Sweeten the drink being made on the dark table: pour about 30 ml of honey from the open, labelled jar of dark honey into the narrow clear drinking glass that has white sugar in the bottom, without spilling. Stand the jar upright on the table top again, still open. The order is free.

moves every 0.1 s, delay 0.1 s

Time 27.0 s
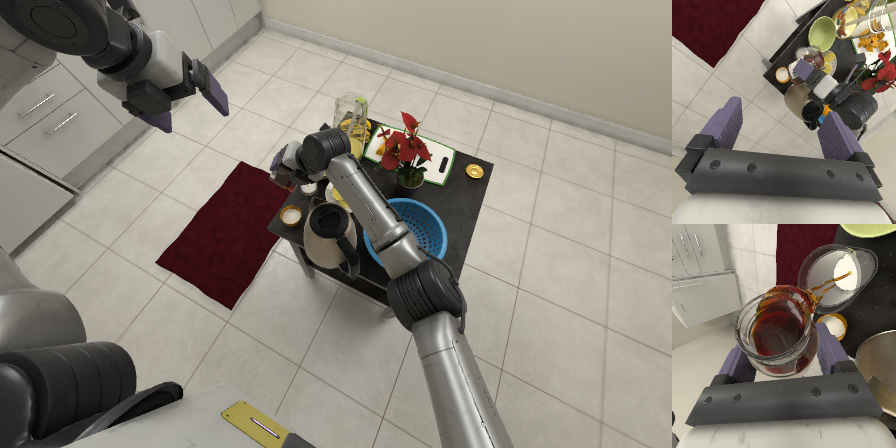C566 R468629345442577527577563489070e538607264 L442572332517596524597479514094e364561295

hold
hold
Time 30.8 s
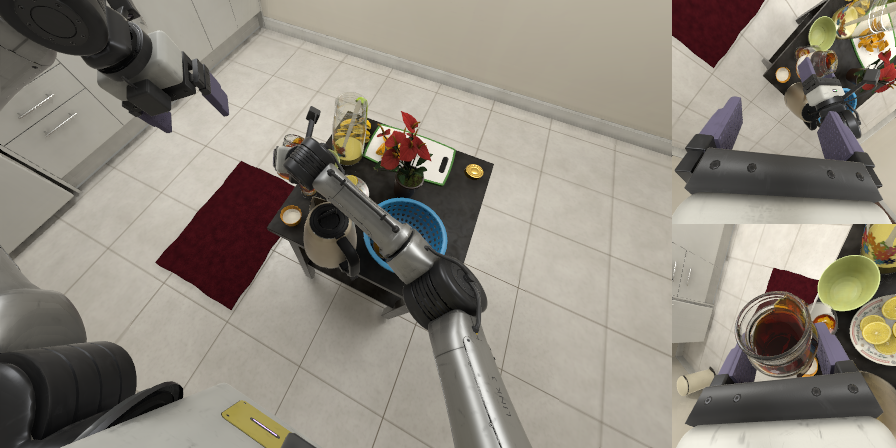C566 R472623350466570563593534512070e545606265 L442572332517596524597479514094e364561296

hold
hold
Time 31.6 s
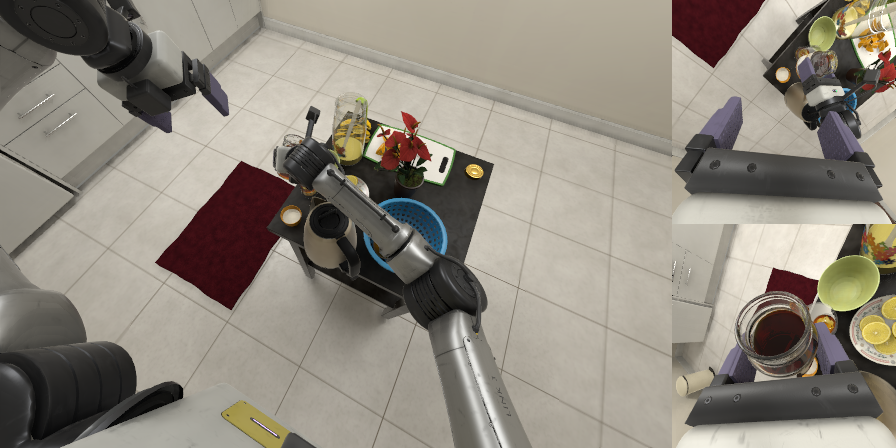C566 R472623350467570563593534512070e545606265 L442572332517596524597479514094e364561295

hold
hold
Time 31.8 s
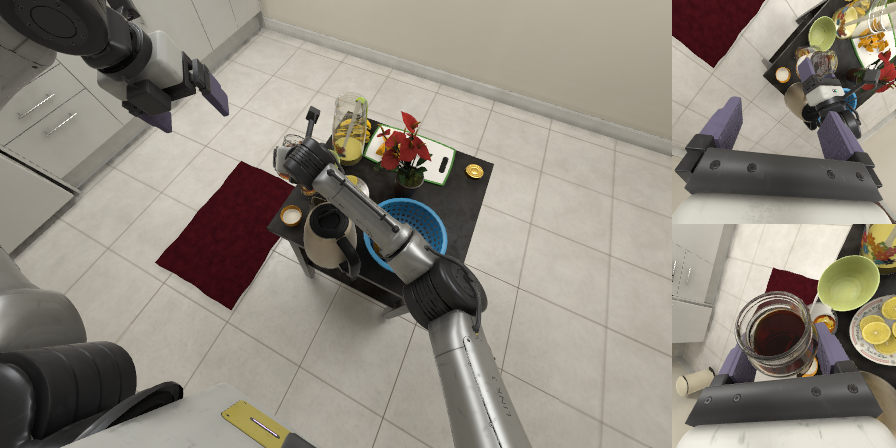C566 R471623350467570563593534512070e545606265 L442572332517596524597479514094e364561295

hold
hold
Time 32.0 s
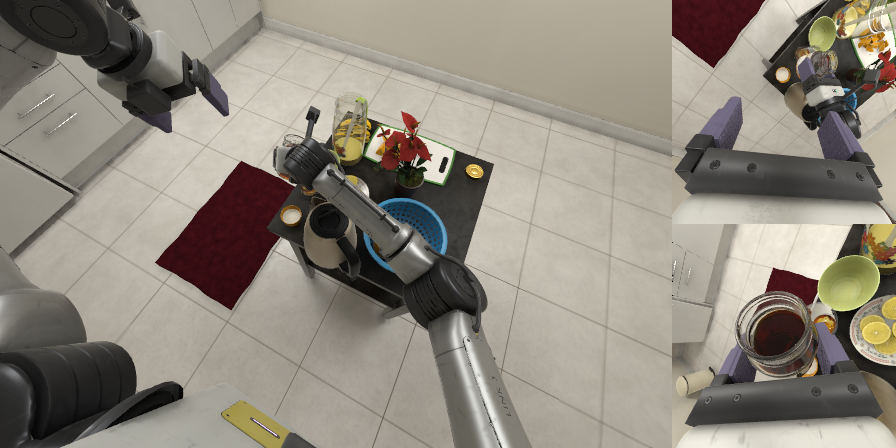C566 R471623350467570563593534512070e545606265 L442572332517596524597479514094e364561295

hold
hold
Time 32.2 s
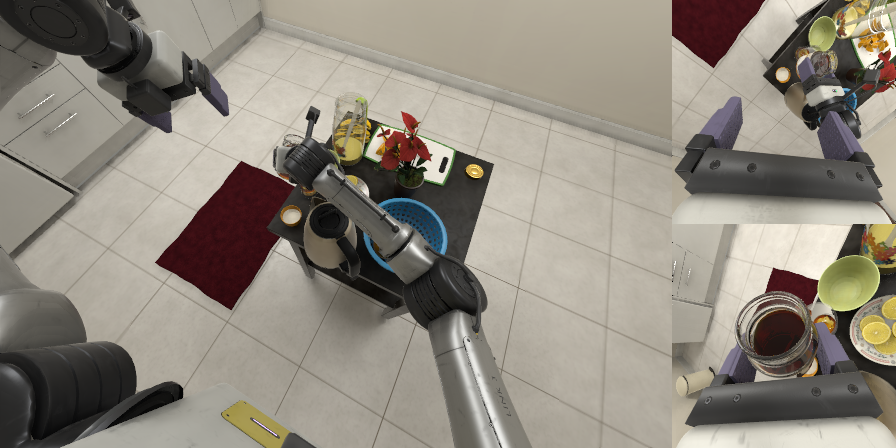C566 R471623350467570563593534512070e545606265 L442572332517596524597479514094e364561295

hold
hold
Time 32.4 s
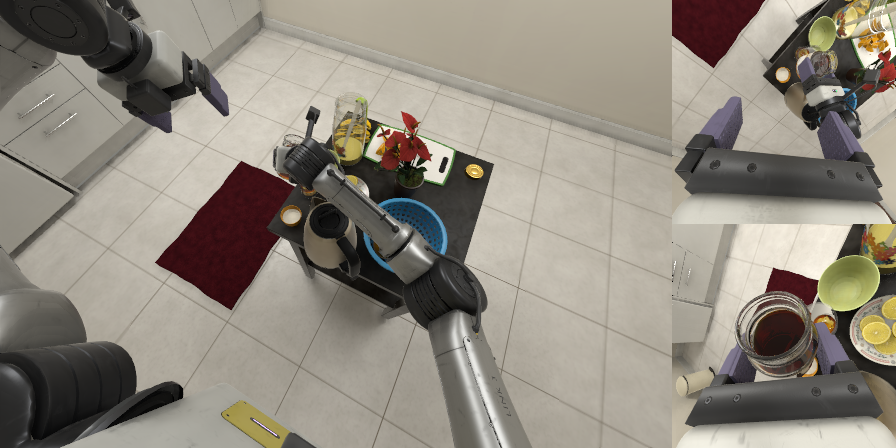C566 R471623350467570563593534512070e545606265 L442572332517596524597479514094e364561295

hold
hold
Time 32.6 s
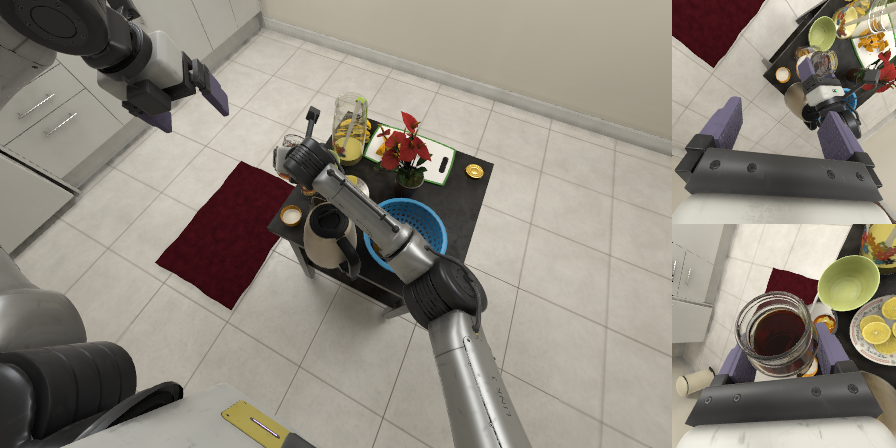C566 R471623350467570563593534512070e545606265 L442572332517596524597479514094e364561295

hold
hold
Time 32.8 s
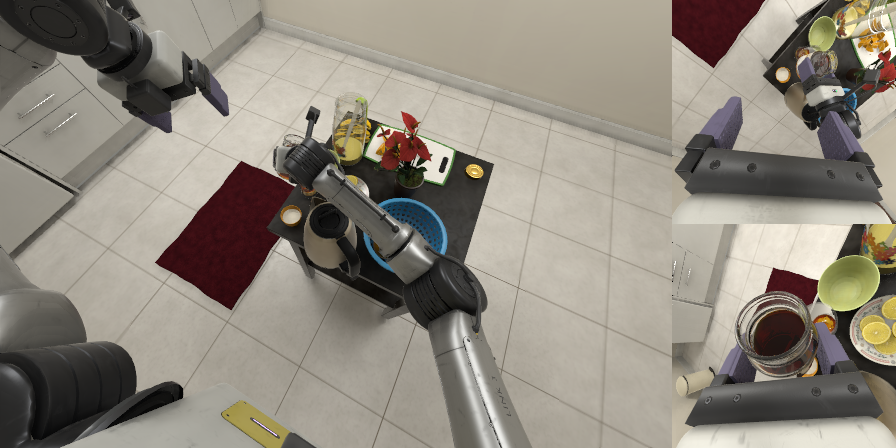C566 R471623350467570563593534512070e545606265 L442572332517596524597479514094e364561295

hold
hold
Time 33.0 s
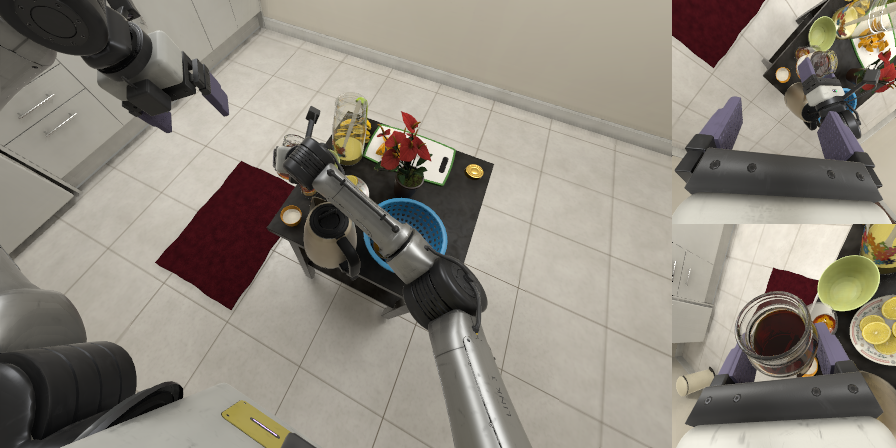C566 R471623350467570563593534512070e545606265 L442572332517596524597479514094e364561295

hold
hold
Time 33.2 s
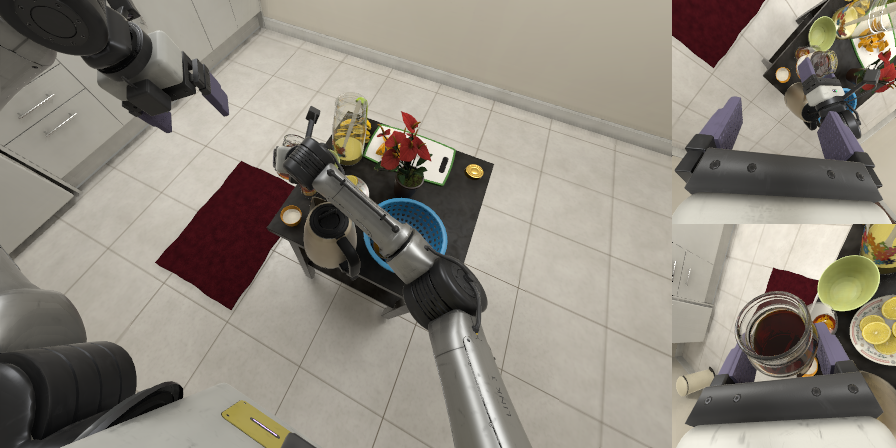C566 R471623350467570563593534512070e545606265 L442572332517596524597479514094e364561295

hold
hold
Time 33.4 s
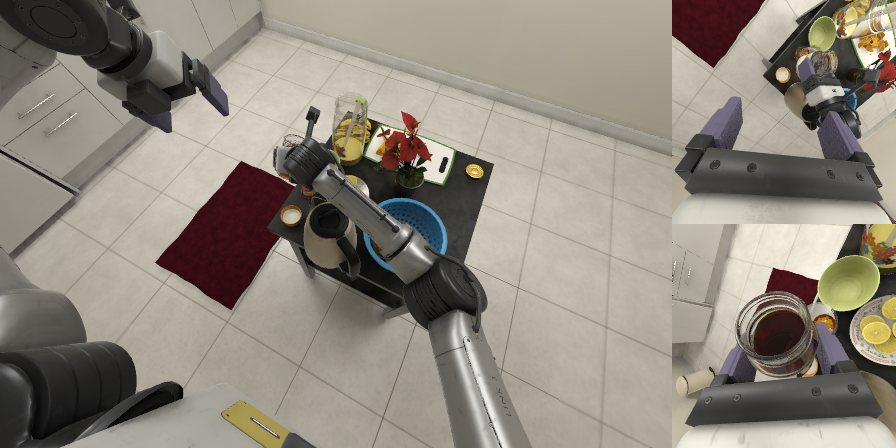C566 R472623350467570563593534512070e545606265 L442572332517596524597479514094e364561295

hold
hold
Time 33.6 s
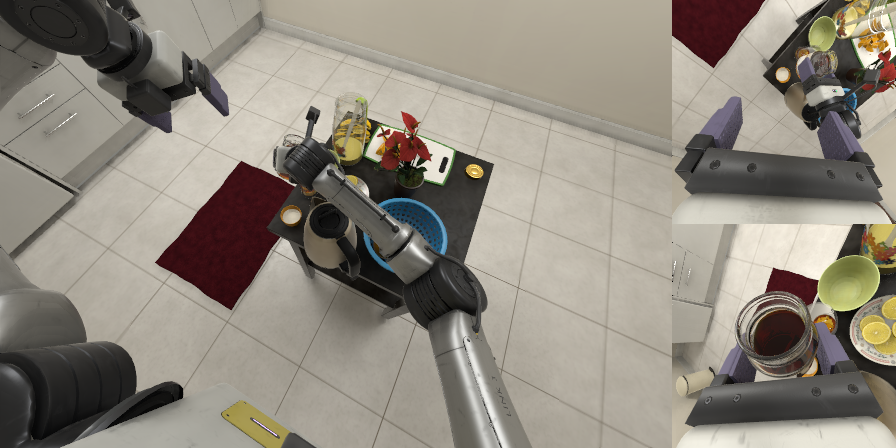C566 R472623350467570563593534512070e545606265 L442572332517596524597479514094e364561295

hold
hold
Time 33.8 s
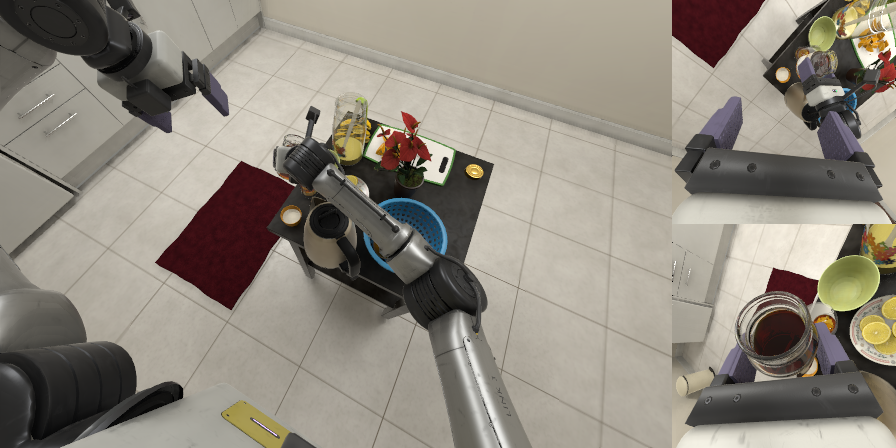C566 R472623350467570563593534512070e545606265 L442572332517596524597479514094e364561295

hold
R504494497501500500500
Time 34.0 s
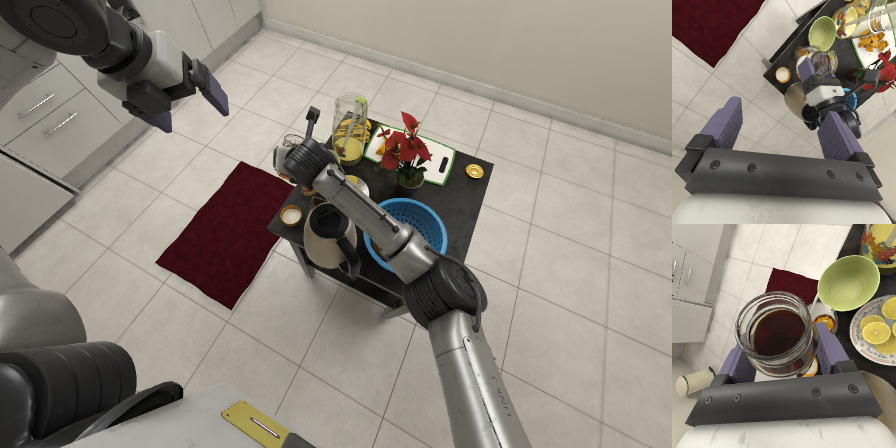C566 R472623350467570563593534512070e545606265 L442572332517596524597479514094e364561295

R510488494
R518482489502500499500
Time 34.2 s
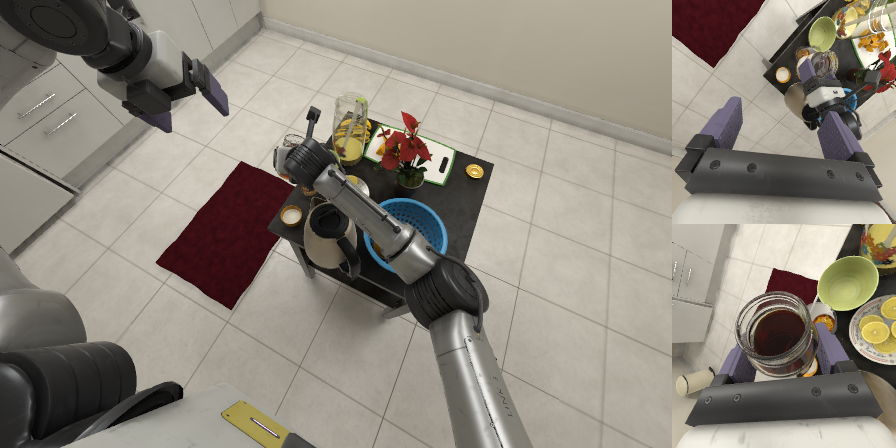C566 R473621349466569564593534513070e547606265 L442572332517596524597479514094e364561295

R525477485503500498500
R532472482505500496500
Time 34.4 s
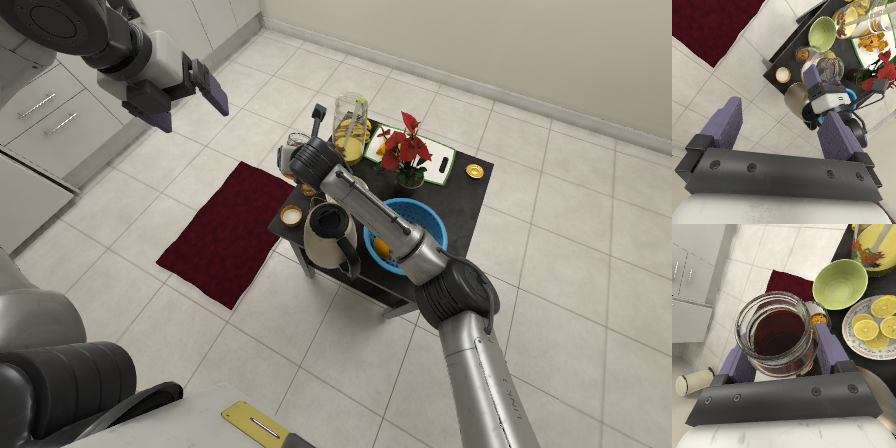C566 R478617346467568565594532513070e553606264 L442572332517596524597479514094e364561295

R537471480507500495500e539498492
R542474477510500493500e543501487
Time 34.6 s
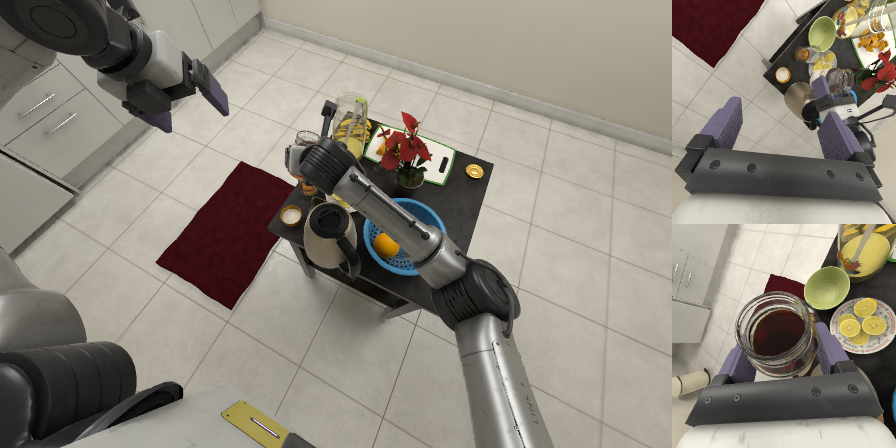C566 R487609340470566570595527515070e561605262 L442572332517596524597479514094e364561295

R545479475512500492500
R548487475512500492500
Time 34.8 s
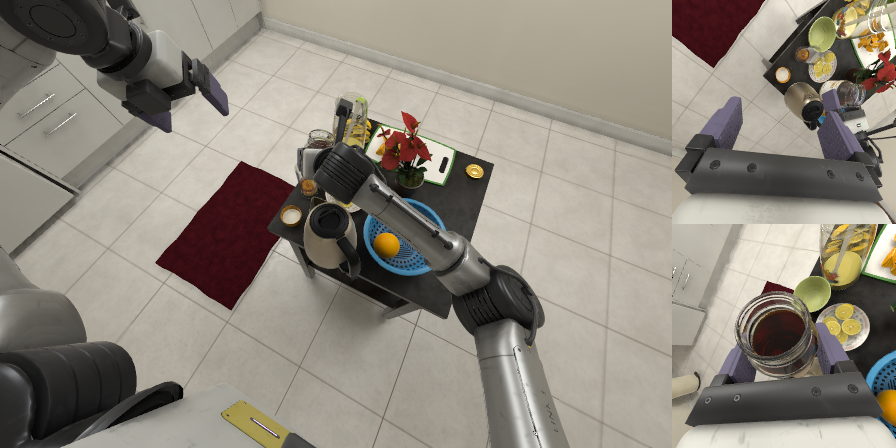C566 R496605335474561575597520517070e570605259 L442572331517596524597479514094e364561295

R550494476512500492500
R552497477512500492500
